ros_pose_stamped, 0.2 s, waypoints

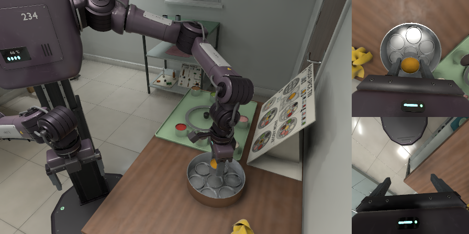R 374 36 132, 0 0 -100, 0 100 0, 110. L 479 441 95, 0 0 -100, -95 30 0, 49. Base. Camera 883 113 689, -72 33 -61, 42 91 -1
right_pose: {position: {x: 0.3739, y: 0.0359, z: 0.1322}, orientation: {x: 0.000, y: -1.000, z: 0.001, w: 0.001}}
right_gripper: {position: 0.1100}
left_pose: {position: {x: 0.4787, y: 0.4411, z: 0.0947}, orientation: {x: 0.592, y: -0.806, z: 0.002, w: 0.002}}
left_gripper: {position: 0.0489}
base: {forward: 0.0000, left: 0.0000, turn_left: 0.000}

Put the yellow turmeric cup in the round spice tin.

right_pose: {position: {x: 0.3739, y: 0.0361, z: 0.1322}, orientation: {x: 0.000, y: -1.000, z: 0.001, w: 0.001}}
left_pose: {position: {x: 0.4778, y: 0.4430, z: 0.0725}, orientation: {x: 0.589, y: -0.808, z: 0.000, w: 0.002}}
left_gripper: {position: 0.0422}
base: {forward: -0.0002, left: 0.0003, turn_left: -0.001}
